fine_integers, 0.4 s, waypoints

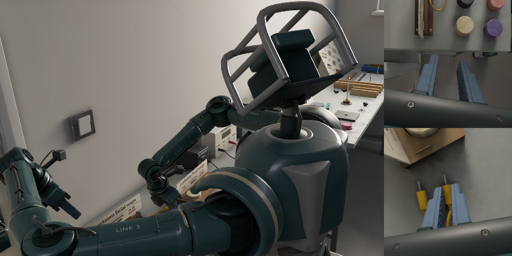R 460 -102 868, -7 -42 -91, -99 16 1, 11. L 501 260 1058, -9 -50 -86, -98 18 0, 28. Base. Camera -245 727 1604, 55 -75 -37, -81 -58 -4
45972,-10197,86751,18018,-21143,3941,1107,50101,26021,105822,17312,-20691,4681,2767,0,0,0

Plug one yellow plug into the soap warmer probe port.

45742,-10430,88910,18116,-21077,3958,3,50033,24956,105739,17359,-20767,4648,2767,1,13,-1
